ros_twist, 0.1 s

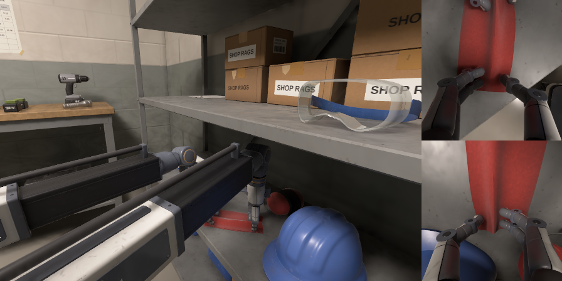R 663 -434 568, 2 0 -100, 100 8 2, 27, tips 0 -22 146, 12 21 147, -12 21 147. L 660 -291 570, 12 -36 -93, -99 -5 -11, 26, tips 0 22 145, 12 -21 147, -12 -22 147. Camera 40 -444 1018, 94 24 -26, 24 -97 -1

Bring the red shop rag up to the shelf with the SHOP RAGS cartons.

right_twist: {linear: {x: 0.000, y: 0.000, z: 0.000}, angular: {x: 0.00, y: 0.00, z: 0.00}}
right_gripper: {position: 0.020}
right_thumb: {thumb_x: 0.000, thumb_y: 0.066, thumb_z: -0.020}
right_index: {index_x: 0.000, index_y: -0.066, index_z: -0.009}
right_middle: {middle_x: 0.000, middle_y: -0.064, middle_z: -0.010}
left_twist: {linear: {x: 0.000, y: 0.000, z: 0.000}, angular: {x: 0.00, y: 0.00, z: 0.00}}
left_gripper: {position: 0.021}
left_thumb: {thumb_x: 0.000, thumb_y: -0.028, thumb_z: -0.010}
left_index: {index_x: 0.000, index_y: 0.039, index_z: -0.010}
left_middle: {middle_x: 0.000, middle_y: 0.041, middle_z: -0.009}
